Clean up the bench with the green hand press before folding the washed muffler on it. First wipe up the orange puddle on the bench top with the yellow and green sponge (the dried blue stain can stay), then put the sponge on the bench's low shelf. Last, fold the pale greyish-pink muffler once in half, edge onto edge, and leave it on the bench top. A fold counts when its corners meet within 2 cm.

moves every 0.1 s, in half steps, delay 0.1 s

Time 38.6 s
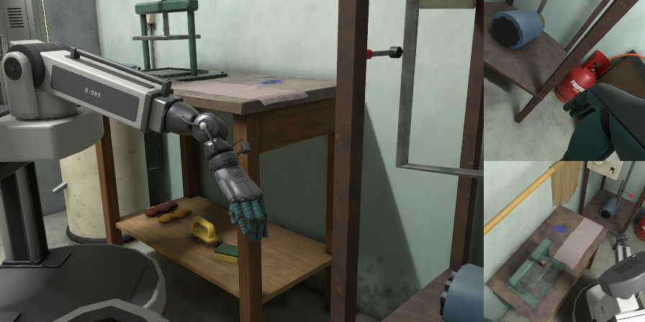C516 R501604489500600500560500420083t515498622i521596621m504596623r487596619l472595602e460546519

R502454500e500454502
R502454500e500454500
R502454500e500454500
R500454500e498454502
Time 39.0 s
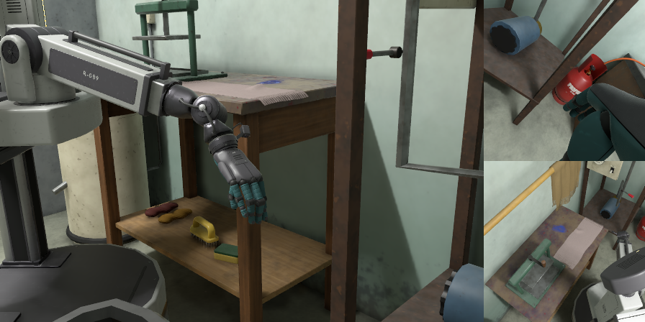C516 R501595489500600500560500420083t515498622i521596621m504596623r487596619l472595602e460538519

R500456500e498456500
R502456498e500456500
R502454498e500454500
R502456500e500456502
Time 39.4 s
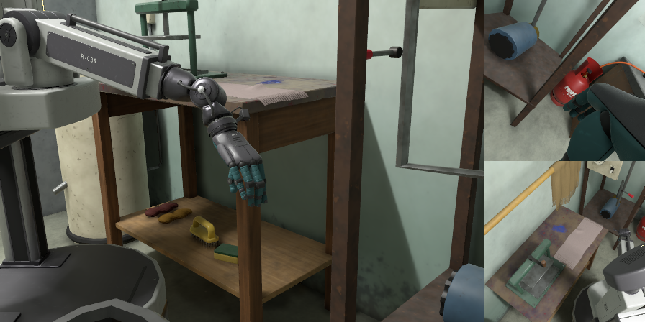C516 R501585489500600500560500420083t515498622i521596621m504596623r487596619l472595602e460529519

R500456500e498456500
R500454500e498454500
R500452500e500452502
R502460500e500460502
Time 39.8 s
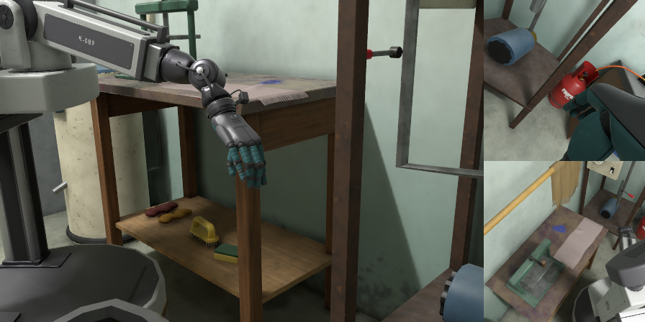C516 R501575489500600500560500420083t515498622i521596621m504596623r487596619l472595602e460519519

R502460500e500460502
R502458500e500456502
R502452500e500452502
R502452500e498454500
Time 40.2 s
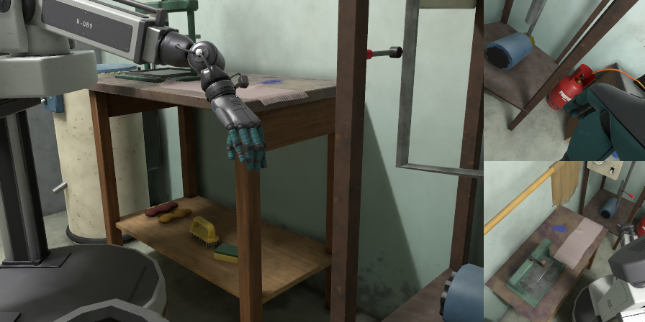C516 R501566489500600500560500420083t515498622i521596621m504596623r487596619l472595602e460510519

R500456500e498456500
R500458500e498458502
R502454500e498456500
R502454500e500454500
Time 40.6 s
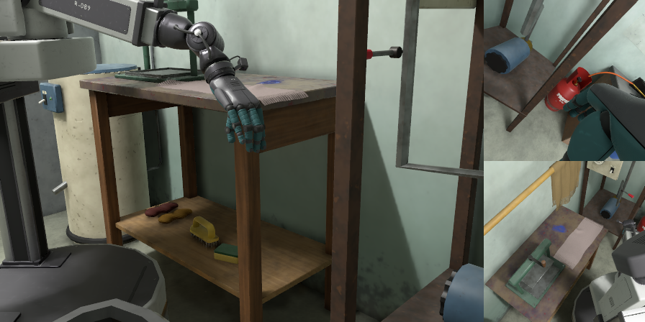C516 R501556489500600500560500420083t515498622i521596621m504596623r487596619l472595602e460500519

R502454500e500454500
R502456500e500456500
R502458500e500458500
R500460500e500458500
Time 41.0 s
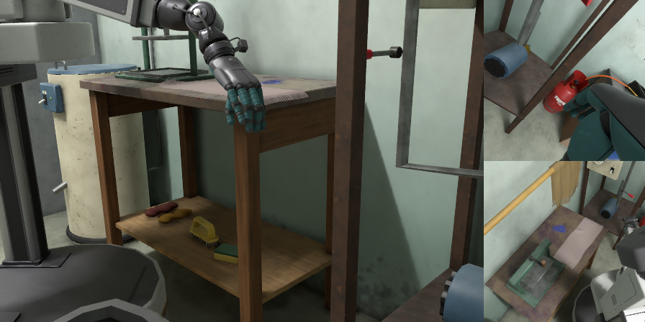C516 R501547489500600500560500420083t515498622i521596621m504596623r487596619l472595602e460490519

R500458500e498458500
R502462500e500462500
R502468500e500466500
R502474500e500472500
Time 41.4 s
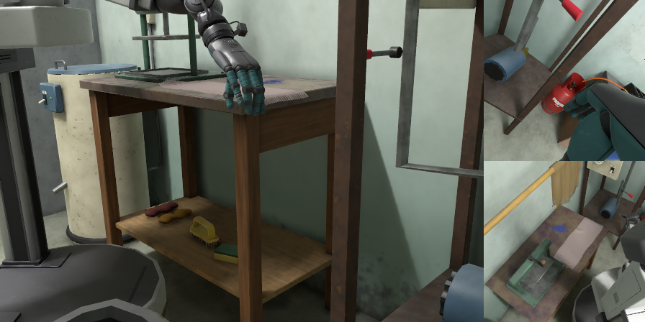C516 R501538489500600500560500420083t515498622i521596621m504596623r487596619l472595602e460481519

R502482500
R502488500e500488500
hold
hold
